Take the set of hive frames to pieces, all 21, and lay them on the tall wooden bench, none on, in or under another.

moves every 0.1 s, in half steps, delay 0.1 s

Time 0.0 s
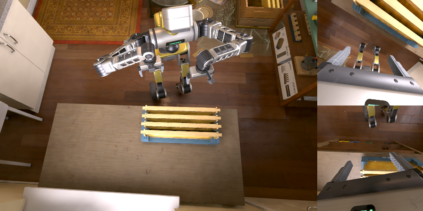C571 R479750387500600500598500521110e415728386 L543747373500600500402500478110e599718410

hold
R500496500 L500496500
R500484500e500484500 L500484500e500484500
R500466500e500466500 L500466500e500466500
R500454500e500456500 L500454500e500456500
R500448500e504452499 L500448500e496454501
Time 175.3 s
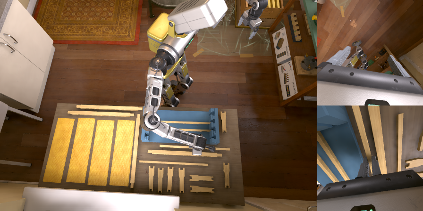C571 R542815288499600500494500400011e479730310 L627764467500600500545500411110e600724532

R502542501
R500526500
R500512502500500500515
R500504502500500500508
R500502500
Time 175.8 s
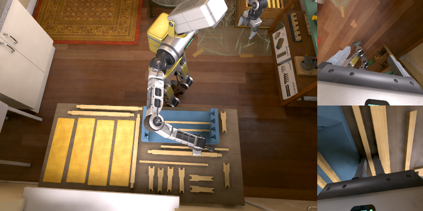C571 R543823288500600500494500400025e483734309 L627764467500600500545500411110e600724532

hold
hold
hold
R498474500
R493450506
R474450531e452476505
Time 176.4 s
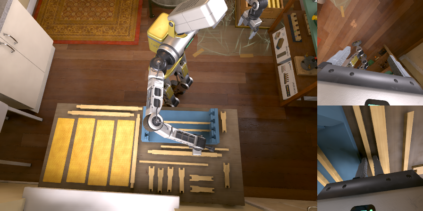C571 R542820288500600500494500400019e482733309 L627764466500600500545500411110e600724532

R454462558e432480510
R445470571e426488516
R443474573502498500511
R444474575
R445474573500500502500
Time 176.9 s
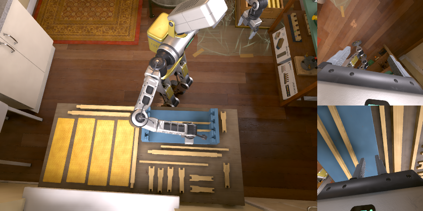C571 R529810305501600500495500400030e464729313 L627764467500600500545500411110e600724532

R453476561
R464484546
R479492524
hold
R500500500
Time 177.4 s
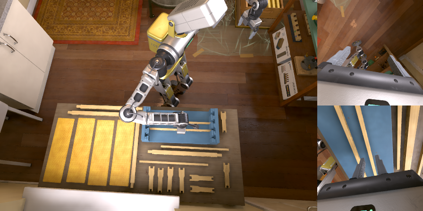C571 R520805317500600500495500400030e451730319 L627764467500600500545500411110e600724532

hold
R500504500
R500524502
R499546502
R499550502
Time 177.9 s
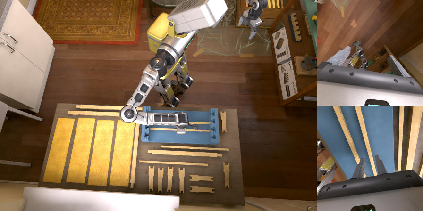C571 R520809317500600500495500400030e451730319 L627764467500600500545500411110e600724532

R498544500
R498530500
R500516500
hold
hold
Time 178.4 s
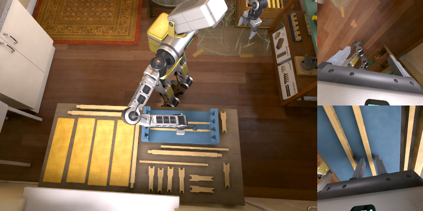C571 R519818318499600500495500400030e455731317 L627764467500600500545500411110e600724532

R500500500500500500470
hold
hold
R500500502
R500496502
R502478501
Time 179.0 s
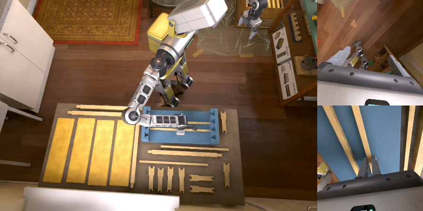C571 R519818318500600500495500400011e455731317 L627764467500600500545500411110e600724532

R502454501
R502430501
R502418501
R502418501
R502430501
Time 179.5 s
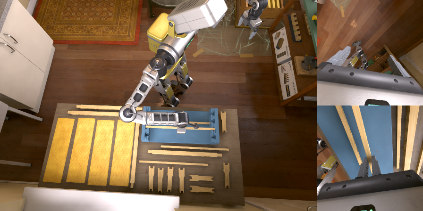C571 R519802318499600500495500400011e450730320 L627764466500600500545500411110e600724532

R500458500
hold
hold
hold
R510496471
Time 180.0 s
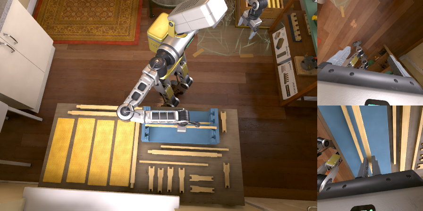C571 R520794318500600500495500400011e448729321 L627764467500600500545500411110e600724532

R516494439
R518496420
R516500412
R514512410
R510528411
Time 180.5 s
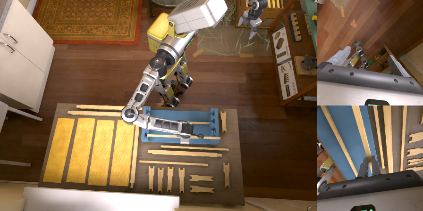C571 R524794299499600501495501400011e454728318 L627764467500600500545500411110e600724532

R507544418e539496483 Le500500498
R506556422e541498482
R504564429e545504483
R500570438e548510485
R499566451
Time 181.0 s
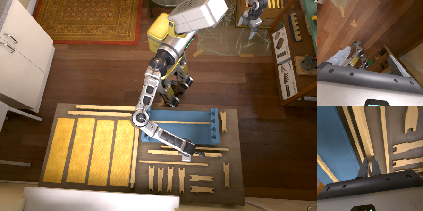C571 R525808278499600501495501400011e466729313 L627764467500600500545500411110e600724532

R496560466
R498550482
R501538494
R502524500
R502514500500500498514
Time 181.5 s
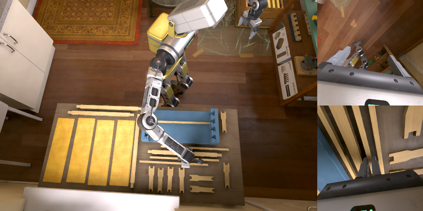C571 R525822271499600500495500400011e475733310 L627764467500600500545500411110e600724532

R502506501500500498508
hold
hold
hold
hold
R500474500
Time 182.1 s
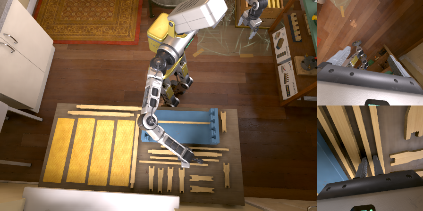C571 R525823271500600500495500400019e475733310 L627764467500600500545500411110e600724532

R502450508500500502500
R503454540501500506500
R503470573500500510500
R501480590501500512500
R500484595501500512511
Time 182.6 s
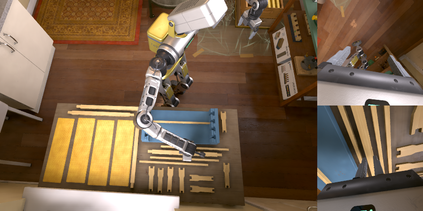C571 R526813282495600500495500400019e470730311 L627764467500600500545500411110e600724532

R502484596501500514500
R504484596501500514500e505492497
R506484595503500512500e511492495
R504484596503500512500e517496494
R504484596501500512500e525498492
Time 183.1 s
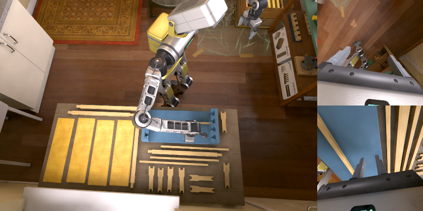C571 R527809309484599501495500400030e468728312 L627764467500600500545500411110e600724532

R503484592501500512500e531496493
R504486577502500510500e533496492
R504488559502500508500e532498496
R502494533501500506500e522498497
R500498510
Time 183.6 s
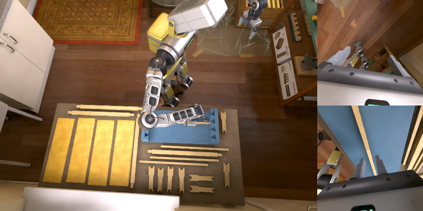C571 R528805329474597500495499400030e476728310 L627764467500600500545500411110e600724532

R500500500502500500500
hold
R502504500
R502524500
R500544500
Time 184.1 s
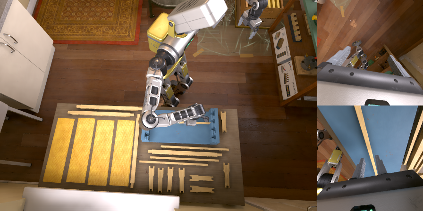C571 R528806330474597501495500400030e477728310 L627764467500600500545500411110e600724532

R498550499
R500544498
R500530498
R500518500
hold
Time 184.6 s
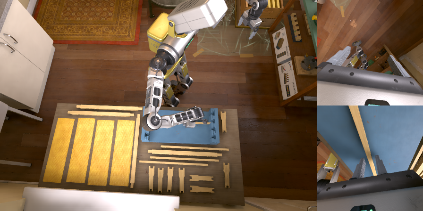C571 R528817329474597501495500400030e480731309 L627764467500600500545500411110e600724532

hold
R500500500500500500470
hold
hold
hold
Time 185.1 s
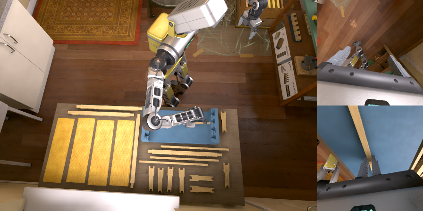C571 R528817330474597501495500400011e481731309 L627764467500600500545500411110e600724532

R500496500
R498476500
R498454500
R500432498
R500418498
R500420500e481472505
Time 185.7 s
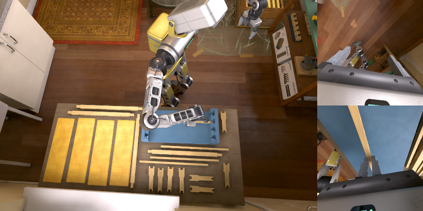C571 R528808329474597501495500400011e477729310 L627764467500600500545500411110e600724532

R498432500
R498460500
hold
R500500500
hold
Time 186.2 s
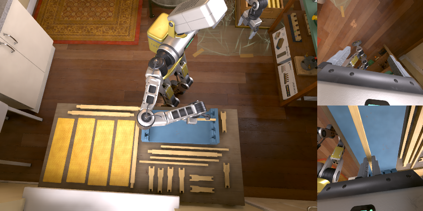C571 R527793329474597501495500400011e473725311 L627764467500600500545500411110e600724532

R505498497500498500500
R528490481500488500500
R557480462500476500500
R574476449500468500500
R579474444500462500500
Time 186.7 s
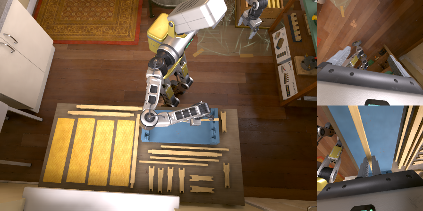C571 R534791325474596499504500400011e479723310 L627764467500600500545500411110e600724532

R581472444500462500500
R583472441500462498500
R581474442498462499500e565482507
R575476445498462499500e564484509
R572484450498462499500e562490512
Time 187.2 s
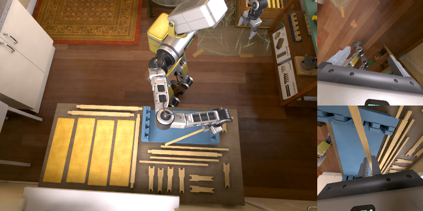C571 R556784310476597490539501408011e498719310 L627764467500600500545500411110e600724532

R572494456500462500500
R571506463500460500500
R568516467498460499500
R562530475498462499500
R558540484500462498500
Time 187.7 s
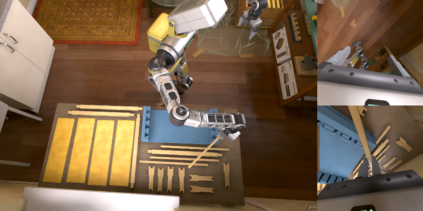C571 R576783298481597482570501429011e515719314 L627764467500600500545500411110e600724532

R555550491500462498500
R553556498500462498500
R548564501498462500500
R546568501498462500500
R548568503500462498500
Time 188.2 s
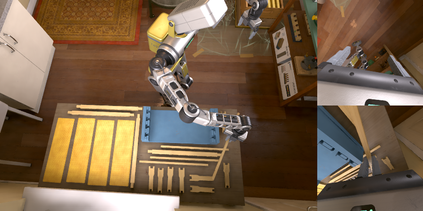C571 R591797296489597477591501458011e527727320 L627764467500600500545500411110e600724532

R550566503500462498500
R546564503500464500500
R538564503500470500500
R521556501500482498500
R508544500
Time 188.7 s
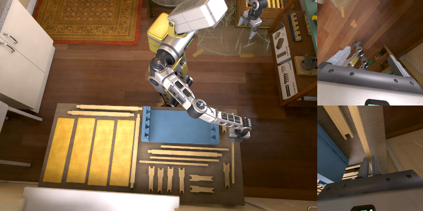C571 R603815297497597475600501491011e538740329 L627764467500600500545500411110e600724532

R502528500500498498500
R500514500500498500517
R498506499
hold
hold
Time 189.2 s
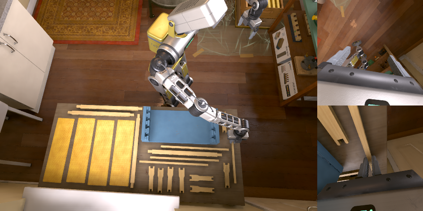C571 R604822297498597474600500495011e540744332 L627764467500600500545500411110e600724532

hold
hold
hold
hold
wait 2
R500466500
